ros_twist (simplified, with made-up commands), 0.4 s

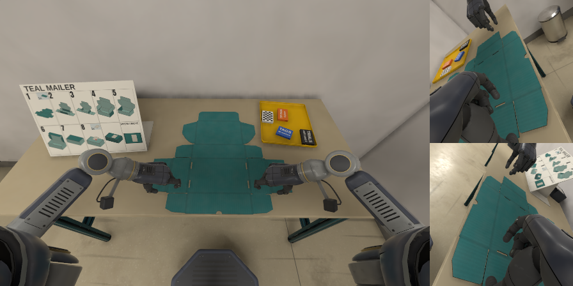R 344 -184 924, 2 12 -99, 18 98 12, 39, tips 15 9 118, 16 82 115, 6 43 74, -10 40 66, -21 39 60. L 349 167 923, 2 -12 -99, -16 98 -12, 38, tips 15 -9 119, 16 -81 115, 6 -43 74, -10 -40 66, -21 -39 60. Base. Head 0 52. Camera 107 0 1491, 62 0 -79, 0 -100 0

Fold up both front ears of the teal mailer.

right_twist: {linear: {x: -0.030, y: -0.020, z: -0.125}, angular: {x: -0.01, y: 0.00, z: 0.17}}
right_gripper: {position: 0.026}
right_thumb: {thumb_x: 0.002, thumb_y: 0.017, thumb_z: -0.016}
right_index: {index_x: 0.002, index_y: -0.013, index_z: -0.004}
right_middle: {middle_x: 0.000, middle_y: 0.000, middle_z: 0.000}
right_ring: {ring_x: 0.000, ring_y: 0.000, ring_z: 0.000}
right_little: {little_x: 0.000, little_y: 0.000, little_z: 0.000}
left_twist: {linear: {x: -0.031, y: 0.008, z: -0.126}, angular: {x: -0.01, y: 0.00, z: -0.17}}
left_gripper: {position: 0.026}
left_thumb: {thumb_x: 0.003, thumb_y: -0.020, thumb_z: -0.017}
left_index: {index_x: 0.000, index_y: 0.009, index_z: -0.001}
left_middle: {middle_x: 0.000, middle_y: 0.000, middle_z: 0.000}
left_ring: {ring_x: 0.000, ring_y: 0.000, ring_z: 0.000}
left_little: {little_x: 0.000, little_y: 0.000, little_z: 0.000}
cmd_vel: {linear: {x: 0.000, y: 0.000}, angular: {z: 0.000}}
head: {pan: 0.00, tilt: 0.00}
